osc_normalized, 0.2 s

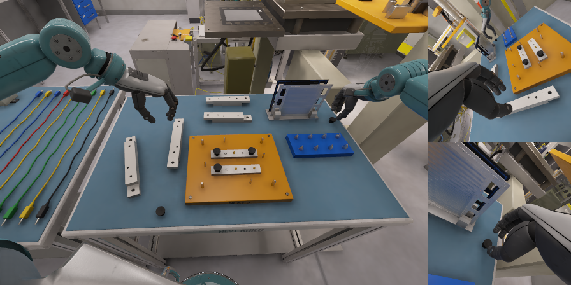R 742 -238 48, 4 0 -100, 100 9 4, 29, tips 15 25 124, 24 69 125, 6 69 125. L 456 268 131, 4 -3 -100, -61 79 -4, 29, tips 15 -25 125, 24 -69 125, 7 -69 126. Base. Head 18 50. Camera 163 24 445, 61 20 -77, 31 -95 0

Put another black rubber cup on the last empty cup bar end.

[0.000, 0.000, 0.000, 0.000, 0.000, 0.000, 0.40, 0.000, 0.000, 0.000, 0.000, 0.000, 0.000, 0.000, 0.000, 0.000, -0.035, 0.222, 0.027, -0.017, 0.020, 0.154, 0.39, 0.000, 0.000, 0.000, 0.000, 0.000, 0.000, 0.000, 0.000, 0.000, 0.000, 0.000, 0.000, 0.000, 0.000]
